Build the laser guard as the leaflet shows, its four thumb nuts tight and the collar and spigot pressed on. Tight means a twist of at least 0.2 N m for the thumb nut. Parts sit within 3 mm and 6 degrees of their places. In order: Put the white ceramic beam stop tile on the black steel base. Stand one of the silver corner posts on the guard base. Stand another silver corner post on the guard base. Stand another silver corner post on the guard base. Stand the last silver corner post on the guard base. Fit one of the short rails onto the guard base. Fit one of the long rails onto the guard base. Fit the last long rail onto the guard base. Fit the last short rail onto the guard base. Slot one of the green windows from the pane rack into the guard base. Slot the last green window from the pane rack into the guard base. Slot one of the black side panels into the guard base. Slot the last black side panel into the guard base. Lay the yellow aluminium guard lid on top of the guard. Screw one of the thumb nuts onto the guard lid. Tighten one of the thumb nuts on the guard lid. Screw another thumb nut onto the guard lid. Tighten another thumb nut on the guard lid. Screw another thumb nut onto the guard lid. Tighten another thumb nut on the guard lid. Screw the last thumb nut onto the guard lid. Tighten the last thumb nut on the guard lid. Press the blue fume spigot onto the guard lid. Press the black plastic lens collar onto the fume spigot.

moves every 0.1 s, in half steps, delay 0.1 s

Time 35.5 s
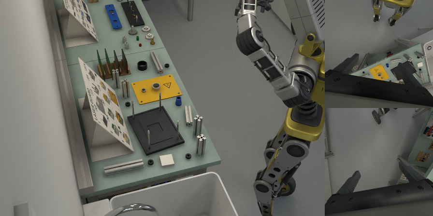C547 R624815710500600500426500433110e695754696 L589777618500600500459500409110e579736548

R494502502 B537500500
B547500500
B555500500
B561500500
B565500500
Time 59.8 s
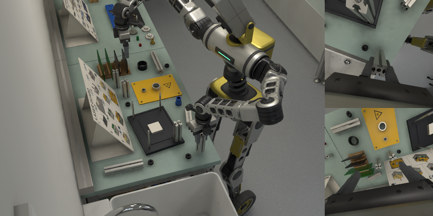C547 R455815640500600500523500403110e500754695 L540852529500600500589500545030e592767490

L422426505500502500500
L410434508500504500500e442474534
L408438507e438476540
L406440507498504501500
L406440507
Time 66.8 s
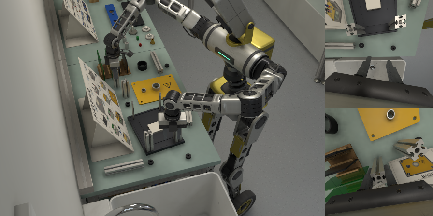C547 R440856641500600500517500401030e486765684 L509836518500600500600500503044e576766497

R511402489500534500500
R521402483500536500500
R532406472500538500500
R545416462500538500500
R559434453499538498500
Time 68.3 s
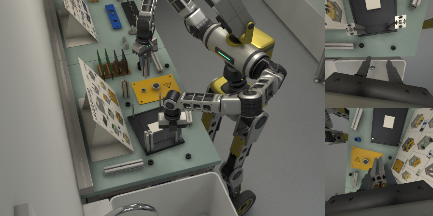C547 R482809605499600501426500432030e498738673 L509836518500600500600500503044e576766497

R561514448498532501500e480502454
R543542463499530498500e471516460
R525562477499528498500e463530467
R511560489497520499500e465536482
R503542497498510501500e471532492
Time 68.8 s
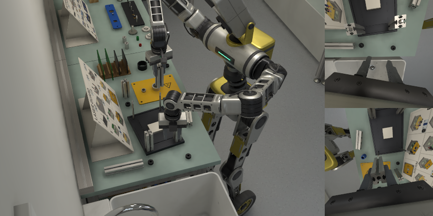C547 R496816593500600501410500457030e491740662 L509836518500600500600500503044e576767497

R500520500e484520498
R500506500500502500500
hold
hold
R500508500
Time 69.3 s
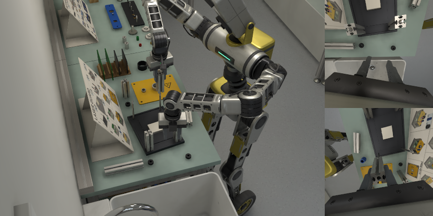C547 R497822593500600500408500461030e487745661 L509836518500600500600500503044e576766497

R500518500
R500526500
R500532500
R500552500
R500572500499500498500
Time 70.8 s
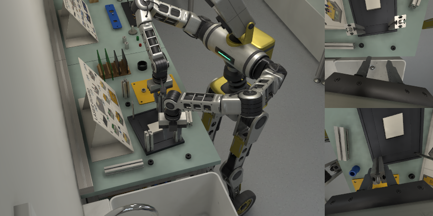C547 R497855593500600500408500461030e478759649 L509836518500600500600500503044e576766497

hold
hold
hold
R500490500
R500476500
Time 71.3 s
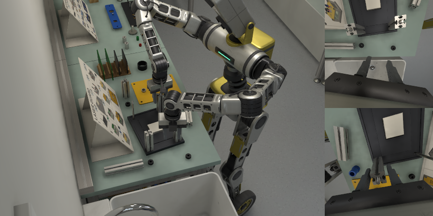C547 R497855593501600500408500462044e478759649 L509836518500600500600500503044e576766497

R500452500
R500426500500502500500
R498414501500512500500
R495418504500526500500e520472539
R485428510500534500500e518480540
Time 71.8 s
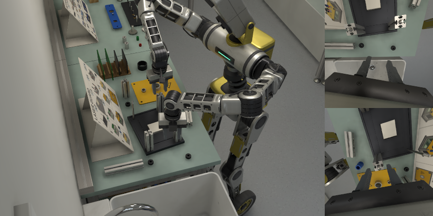C547 R496839593500600499406500467044e481752655 L509836518500600500600500503044e576766497

R473436519502538499500e518486545
R459452527502538499500
R447472534500538500500
R438488540500538500500
R435496543500538500500
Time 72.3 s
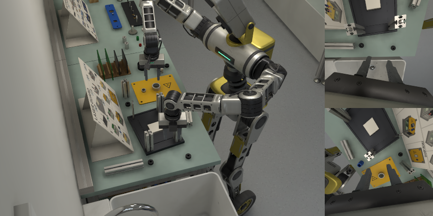C547 R486826599500600499400500501044e486750668 L509836518500600500600500503044e576767497

R435498543503538501500
R437500542503538501500
R437500542501538502500e503524535
R437500542500538500500
R437502542500536500500
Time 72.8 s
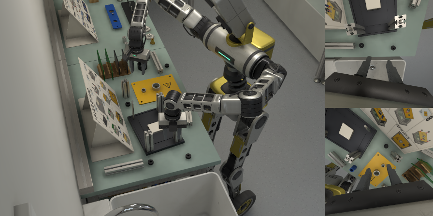C547 R470825611500600499407500536044e487755679 L509836518500600500600500503044e576766497

R437508541501536502500
R443522536501538502500
R454542529500538500500
R468558522500538500503
R481564512501536502500
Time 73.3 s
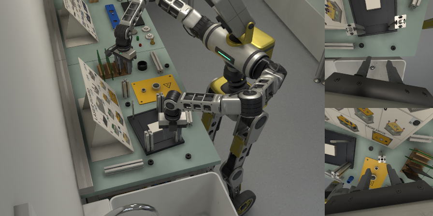C547 R455832621501600499425501566044e487760683 L509836518500600500600500503044e576766497

R491558506501528502500e489518494
R496546501500516500500
R498530501
R500512500
hold
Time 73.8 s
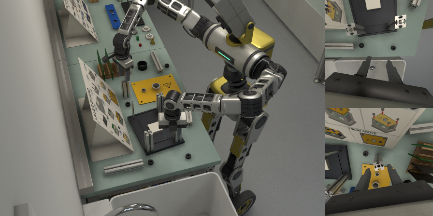C547 R453844622500600500438501578047e485764682 L509836518500600500600500503044e576766497

hold
hold
R500516500
R500534500501500502500
R501554502
R500562500
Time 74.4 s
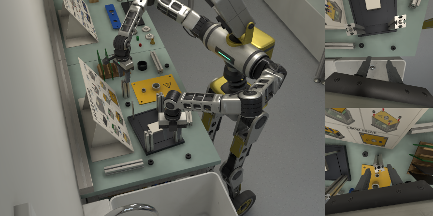C547 R453847622500600500437500578047e484765681 L509836518500600500600500503044e576766497

R500554500
R500536500
R502516499
hold
R500500500
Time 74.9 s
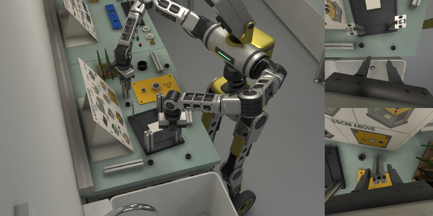C547 R453859622499600500438500578047e481767677 L509836518500600500600500503044e576766497

R500500500500500500460
R500500500500500500460
R500500500500500500460
R500500500500500500490
R500500500500500500490
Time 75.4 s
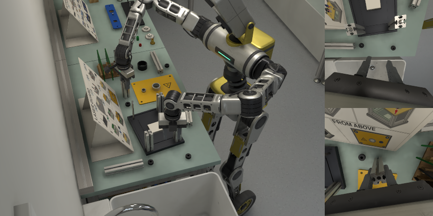C547 R453859622499600500437500578030e481767677 L509836518500600500600500503044e576766497

R500500500500500500490
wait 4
R500484500
R499464498500502500500
R503434486500506500500
R509414468500510500500e509472496
R515410447500512500500
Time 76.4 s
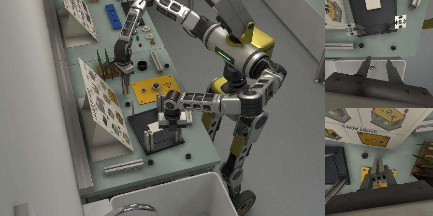C547 R454849620499600500440500580030e483765679 L509836518500600500600500503044e576766497

R519418430500514500500
R519424419500514500500
R522426416500514500500
R524428415500514500500
R522428416500514500500e504466434
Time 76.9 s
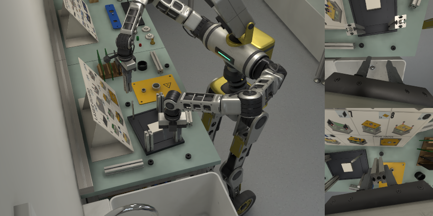C547 R459828600499600500450499587030e483753666 L509836518500600500600500503044e576766497

R521434418500512500500e498484441
R519446423498510501500e493498445
R517478439498510501500e490510454
R511508459500508500500e490512465
R506528478500504500500
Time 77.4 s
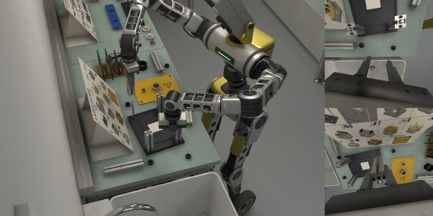C547 R464816581499600500460499592030e483749651 L509837518500600500600500503044e576766497

R501532491498502501500
R500524500
hold
hold
hold
R500508500
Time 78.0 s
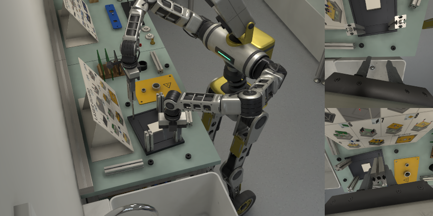C547 R465821579499600500461500592030e481751648 L509836518500600500600500503044e576766497

R502518499499500498500
R502526499
R500534500
R500552500
R500572500
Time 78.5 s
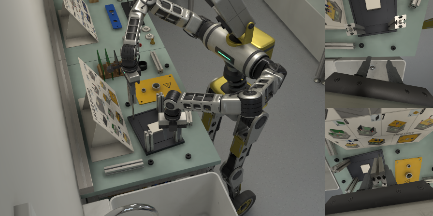C547 R465828579500600500461500592030e480753647 L509836518500600500600500503044e576766497

R500584500e483536485
R500584500e483540483
R500578500e487536484
R500568500e491530482
R500548500e493522488
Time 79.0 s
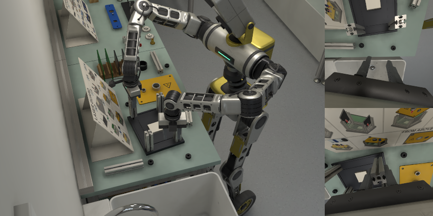C547 R465850579500600500461500592030e477762643 L509837518500600500600500503044e576766497

R500526500e495514493
R501510502
hold
R500500500
hold
R500502500502500499514 L501500502
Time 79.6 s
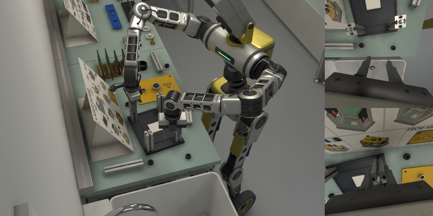C547 R465855579500600499461500592030e476765641 L509836518500600500600500503044e576767497

L505500513
R500498500500500500500 L509498529
R500484500 L518496555
R500466500 L525496578
R500440500 L530496591
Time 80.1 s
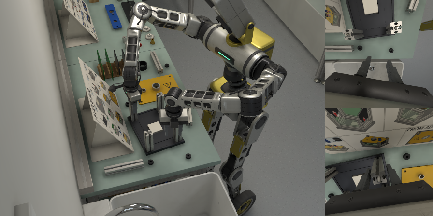C547 R465854579500600500461500592044e476764641 L511836524500600500600500503044e576765498

R499420503500504500500 L532496597e481476523
R494418507500512500500 L532496601502500499500e476476527
R486432519500520500500 L532496601e471478531
R471464535500526500500 L531498600e469480536
R456490552502528499500 L533498599
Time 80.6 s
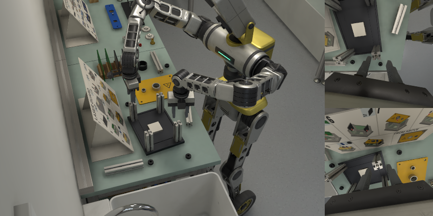C547 R463836581499600500469500595044e479756647 L519835550500600500600500503044e571760504

R444506564501530497500e495518547 L532498601
R442510564500530500500 L531502598
R455512555500524500500 L529520589
R470506533500514500500 L527542578
R487502516500506500500 L519568559
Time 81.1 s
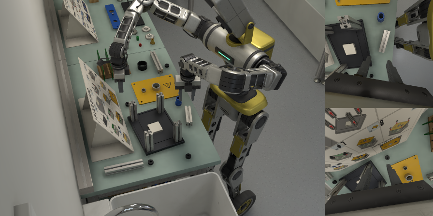C547 R450836596500600500494500600044e479759658 L528836576500600500600500503044e560756517

R495502504 L512586540500500500503
L507592523
L504588511e470542523
L501568504e480534514
L500544500e488520509
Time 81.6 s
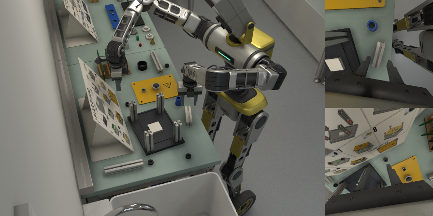C547 R449836598500600500497500600044e479759660 L531858586500600500600500503047e549765527

L500520500
L500506500
hold
hold
L500510500
L499524498
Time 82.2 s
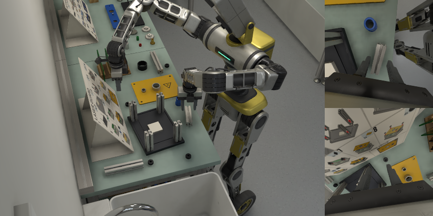C547 R449836598500600500497500600044e479759660 L531864586500600500600500503047e547768529

L500538500
L500542500
L500536500500502500500
L500526500e496526495
hold
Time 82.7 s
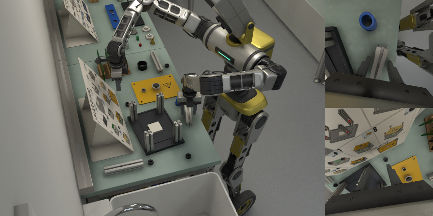C547 R449836598500600500497500600044e479759660 L531873586500600500600500503047e545774531

L500504500
hold
L500500500500500500460
L500500500500500500460
L500500500500500500470
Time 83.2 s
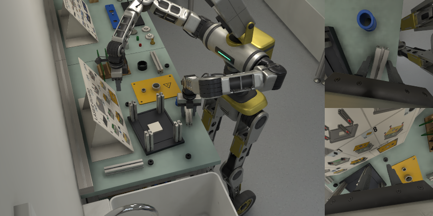C547 R449836598500600500497500600044e479759660 L531874586500600500600500503030e545776530

hold
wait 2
L500484500
L500466500500502500500
L499440498500514500500
L499420496500528500500
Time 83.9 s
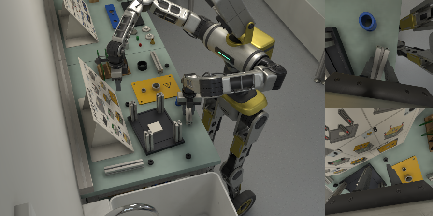C547 R449836598500600500497500600044e479759660 L531871586500600500600500502030e546774529

L494410491500534500500
L490408487500536500500
L485410478500538500500
L480416465500538500500
L468430448499536498500
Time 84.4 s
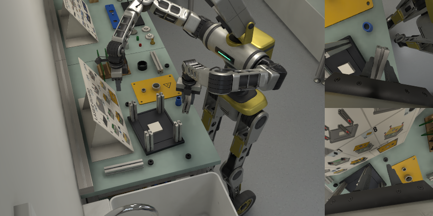C547 R449836598500600500497500600044e479759660 L529848583500600500596501472030e553763522

L459444437499536498500
L454456428500538500500
L454462424500538500500
L454464424498538501500
L452464424498538501500e522502478
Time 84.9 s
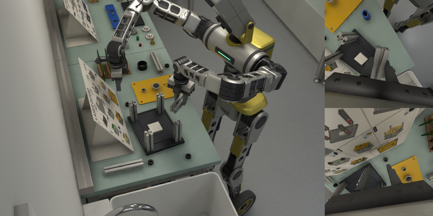C547 R449836598500600500497500600044e479759660 L519833566500600501581500441030e562762511

L452466424498538501500e517504483
L453470426500538500500e512506487
L458490433500534500500
L465514445498530501500
L476544462498530501500
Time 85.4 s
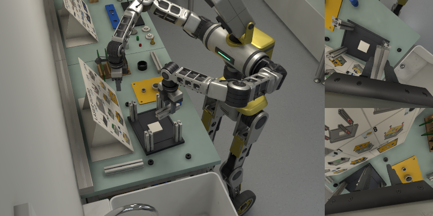C547 R449836598500600500497500600044e479759660 L506826546501600501557500418030e566764506

L487564477501530502500
L496560491500522500500
L499542498
R501500502 L499520503
L500506500501500502500
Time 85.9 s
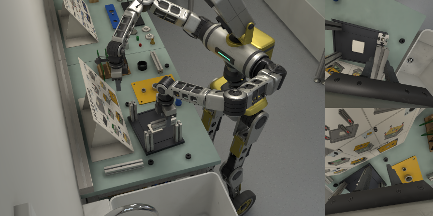C547 R449836598500600500497500600044e479759660 L503839541501600500539500408030e564772504

L500500500
hold
hold
hold
L502508499498502501500
L502518499
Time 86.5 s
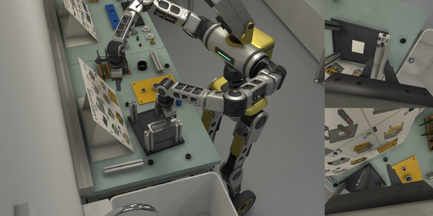C547 R449836598500600500497500600044e479759660 L503840541500600501539501408030e564773504

L500524500
L498526501
L500542500
L500560500
L500574500e489532504
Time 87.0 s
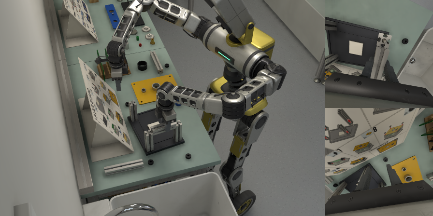C547 R449836598500600500497500600044e479759660 L503848541500600500538500407030e563777504

L500578500
L500574500
L500564500
L500544500
L500526500
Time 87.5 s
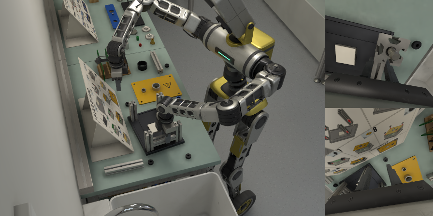C547 R449836598500600500497500600044e479759660 L503867541500600500538500407030e560787505

L500510500
L500502500
hold
hold
L500502500498500501514
hold
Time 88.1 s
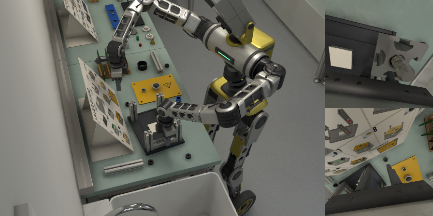C547 R449836598500600500497500600044e479759660 L503871541500600500538500407030e560789506

L500502500500500500500
hold
L500490500
L500474500
L501450497500496500500
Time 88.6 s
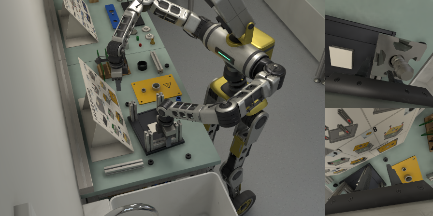C547 R449836598500600500497500600044e479759660 L503870541500600500538500407044e560788506

L501426493500488500500
L505416474500478500500
L511424448500470500500
L518440422500464500500e546460469
L521454408499462498500
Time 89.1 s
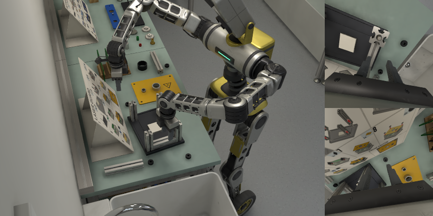C547 R449836598500600500497500600044e479759660 L505851533499600499554500416044e565779502

L523460400501462497500
L522464399502462499500
L521464401500462500500
L522464405500464500500
L517468420500470500500
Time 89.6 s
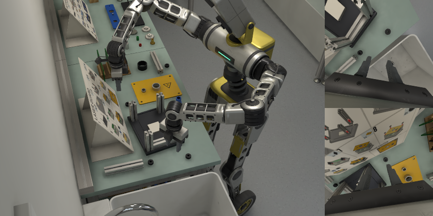C547 R449836598500600500497500600044e479759660 L510840507500600500580500440044e579774493

L512480444499478498500
L507490469499488498500
L504496488
hold
L500500500498500501500
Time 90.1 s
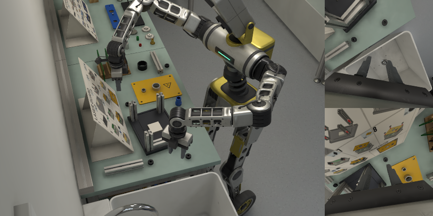C547 R449836598500600500497500600044e479759660 L513836496501600500587500451044e584773491

hold
hold
B500500505
B500500519
B500500537
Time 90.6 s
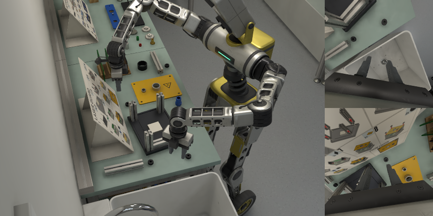C547 R449837596500600500496500600044e478759659 L514836495500600499588500452044e585772491

R500498496 L501500497 B500500550
L503500497 B500500552
B500500542
B500500524
R499502503 L497500503
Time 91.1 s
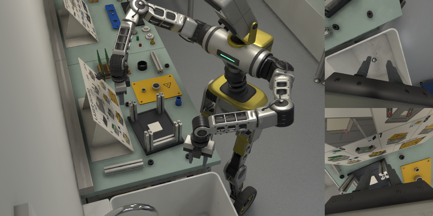C547 R453836573500600500479500598044e472759639 L535836484500600500595500467044e606772492

R498502505500502500500 L495500504
L496500501
hold
hold
hold
